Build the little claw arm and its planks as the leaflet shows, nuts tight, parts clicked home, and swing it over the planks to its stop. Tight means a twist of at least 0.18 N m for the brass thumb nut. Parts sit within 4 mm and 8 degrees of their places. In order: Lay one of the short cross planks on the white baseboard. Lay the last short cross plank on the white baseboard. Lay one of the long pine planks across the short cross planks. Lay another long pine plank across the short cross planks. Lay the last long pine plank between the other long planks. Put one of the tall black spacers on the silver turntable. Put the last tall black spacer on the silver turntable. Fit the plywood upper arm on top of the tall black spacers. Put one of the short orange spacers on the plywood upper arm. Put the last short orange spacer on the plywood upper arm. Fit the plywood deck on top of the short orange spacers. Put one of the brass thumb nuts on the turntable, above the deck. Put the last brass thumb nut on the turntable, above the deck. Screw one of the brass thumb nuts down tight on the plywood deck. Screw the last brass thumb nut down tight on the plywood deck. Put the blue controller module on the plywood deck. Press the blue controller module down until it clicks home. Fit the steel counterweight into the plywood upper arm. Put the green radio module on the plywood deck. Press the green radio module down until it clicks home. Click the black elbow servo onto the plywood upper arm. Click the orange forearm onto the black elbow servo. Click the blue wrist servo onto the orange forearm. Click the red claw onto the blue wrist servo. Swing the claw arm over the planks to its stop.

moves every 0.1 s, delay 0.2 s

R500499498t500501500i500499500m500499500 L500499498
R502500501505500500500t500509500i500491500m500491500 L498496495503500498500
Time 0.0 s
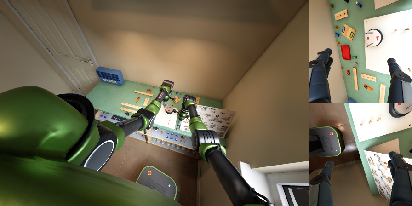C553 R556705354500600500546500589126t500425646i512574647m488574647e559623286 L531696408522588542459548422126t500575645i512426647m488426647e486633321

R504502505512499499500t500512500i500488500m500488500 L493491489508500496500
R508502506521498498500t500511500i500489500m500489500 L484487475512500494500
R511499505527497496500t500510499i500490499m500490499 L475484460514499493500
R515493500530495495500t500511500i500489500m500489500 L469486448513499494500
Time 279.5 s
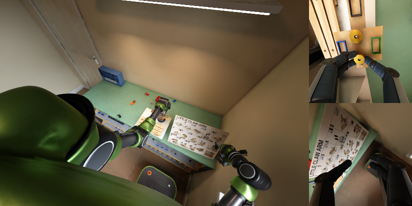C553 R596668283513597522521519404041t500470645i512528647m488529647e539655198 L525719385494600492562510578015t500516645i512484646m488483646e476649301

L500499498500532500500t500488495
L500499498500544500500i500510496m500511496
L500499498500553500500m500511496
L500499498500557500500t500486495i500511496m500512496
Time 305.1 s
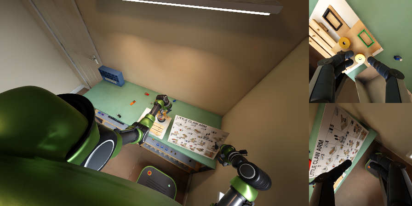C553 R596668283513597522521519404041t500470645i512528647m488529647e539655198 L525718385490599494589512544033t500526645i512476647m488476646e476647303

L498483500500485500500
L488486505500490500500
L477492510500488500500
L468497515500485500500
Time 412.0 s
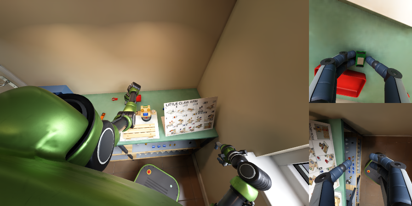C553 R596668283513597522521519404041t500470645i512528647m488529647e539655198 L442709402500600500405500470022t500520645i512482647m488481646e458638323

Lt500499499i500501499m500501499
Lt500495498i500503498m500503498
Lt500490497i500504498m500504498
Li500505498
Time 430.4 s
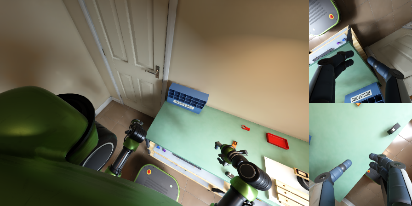C553 R598668283513597521518519403039t500471645i512527647m488527647e539655199 L473683329507597525453481586032t500526645i512476646m488476646e433646227

R523519480497520506500
R523519480497521506500i500502500
R524519480496521506500t500499500
R524519480496521506500
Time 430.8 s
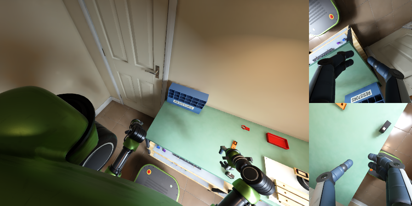C553 R605674277509598516496517401037t500472646i512527646m488526647e536654200 L473683329506597525453481586032t500526645i512476646m488476646e433646227

R524520479496521505500
R524520479496521504500
R523520479495521504500
R523520480495521504500
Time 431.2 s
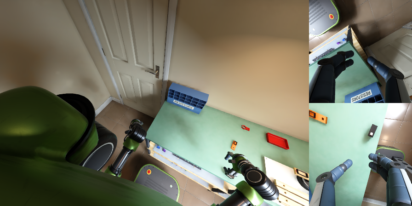C553 R613681270505599510470511405038t500472646i512527646m488527647e536655203 L473683329506597525453481586032t500526645i512476646m488476646e433646227

R523520480495521504500
R522521481495520503500
R518521484496517502500
R513520488497512501500
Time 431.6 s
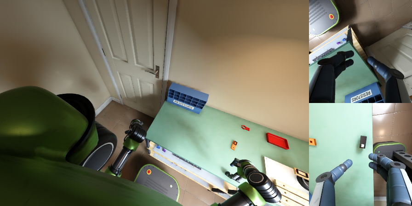C553 R621688263502600504447504415038t500472646i512527646m488527647e538656206 L473683329506597525453481586032t500526645i512476646m488476646e433646227

R507513493498507501500
R503506497
hold
hold
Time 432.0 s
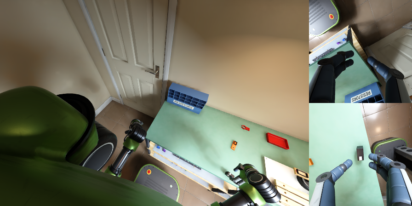C553 R625695259500600500436500423038t500472646i512527646m488527647e539656207 L473683329506597525453481586032t500526645i512476646m488476646e433646227

hold
R500510500500500499500
R500520501
R500525501
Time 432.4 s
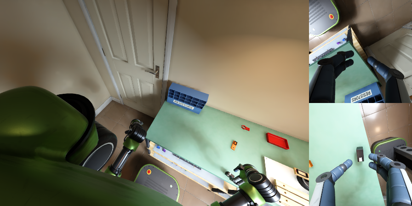C553 R625695259500600500436500424038t500472646i512527646m488527647e539656207 L473683329506597525453481586032t500526645i512476646m488476646e433646227

R500522500
R500517500
R500513499
R500509500
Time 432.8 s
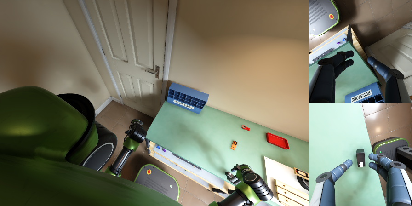C553 R625703259500600500436500424038t500472646i512527646m488527647e538656206 L473683329506597525453481586032t500526645i512476646m488476646e433646227

hold
hold
Rt500505500i500496500m500496500
Rm500495500
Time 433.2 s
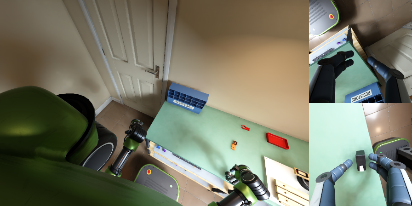C553 R625705259500600500436500424038t500472646i512527646m488527647e538655206 L473683329506597525453481586032t500526645i512476646m488476646e433646227

Rt500506500i500496500m500495500
Rt500506500i500496500m500495500
Rt500506500i500496500m500495500
Rt500506500i500496500m500495500
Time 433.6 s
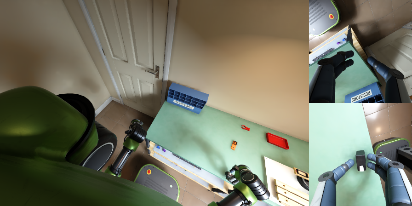C553 R625705259500600500436500424027t500478646i512523646m488522647e538655206 L473683329506597525453481586032t500526645i512476646m488476646e433646227

Rt500506500i500496500m500495500
Rt500506500i500496500m500495500
Rt500501500i500496501m500499500
Rt500502499i500499500m500498499
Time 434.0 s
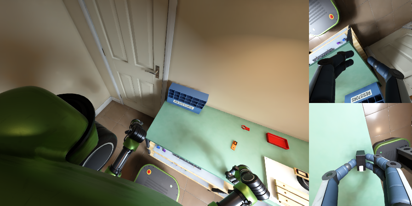C553 R625705259500600500436500424018t500484646i512519646m488518647e538655206 L473683329506597525453481586032t500526645i512476646m488476646e433646227

Rt500506497i500497499m500495498
Rt500510496i500495497m500492497
Rt500511495i500493497m500491497
Rt500510496
hold
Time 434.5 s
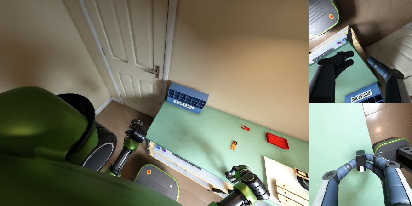C553 R625705259500600500436500424016t500485645i512518647m488517647e538655206 L473683329506597525453481586032t500526645i512476646m488476646e433646227

hold
R508488499500499500500
R519477500
R536470500500497500500
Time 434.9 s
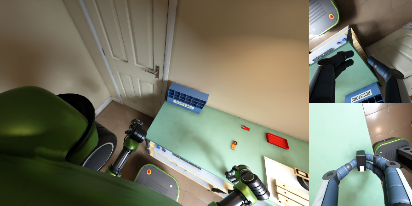C553 R626705259500600500436500423015t500485645i512518646m488517647e538656206 L473683329506597525453481586032t500526645i512476646m488476646e433646227

R550471501500496500500
R560474500499496500500
R563477500499496500500
R564479500499496500500
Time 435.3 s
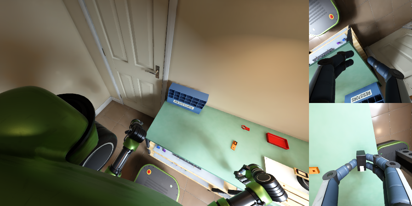C553 R641695259500600500439500421015t500485645i512518646m488517647e552658214 L473683329506597525453481586032t500526645i512476646m488476646e433646227

R563480500500495500500
R563480500500495500500
R563479500500495500500
R564479501499496500500
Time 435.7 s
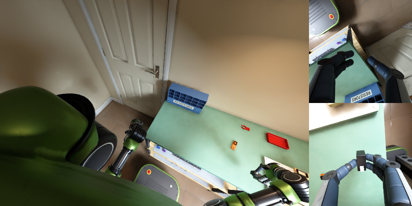C553 R663689259500600499443499418015t500485645i512518646m488517647e573656221 L473683329506597525453481586032t500526645i512476646m488476646e433646227

R564479500499496500500
R563480500500496499500
R563480500500495499500
R563480500500495499500
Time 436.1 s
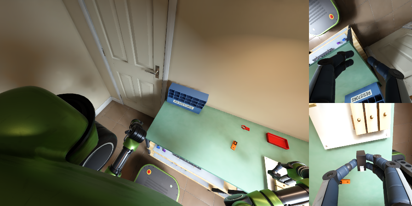C553 R685682260499600498447498415015t500485645i512518646m488517647e595648225 L473683329506597525453481586032t500526645i512476646m488476646e433646227

R563479501500495499500
R563480500500496499500
R561481500500496499500
R552487500500497499500
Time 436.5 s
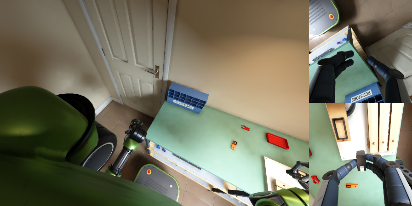C553 R707676260499600498452498412015t500485645i512518646m488517647e616634228 L473683329506597525453481586032t500526645i512476646m488476646e432646227

R540493500500497499500
R523498499
hold
hold
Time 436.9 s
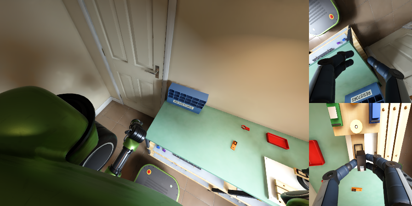C553 R723673260499600498456497410015t500485645i512518646m488517647e630618229 L473683328506597525453481586032t500526645i512476646m488476646e432646227

Rt500508498i500492498m500490497
hold
hold
hold
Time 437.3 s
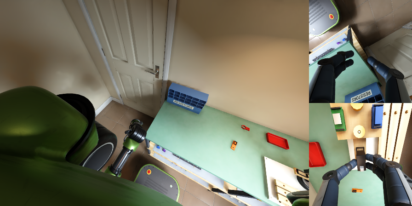C553 R723673260500600498456498410015t500485645i512518646m488517647e631617229 L473683328506597525453481586032t500526645i512476646m488476646e432646227

R498498500
Rt500510496m500492497
hold
hold
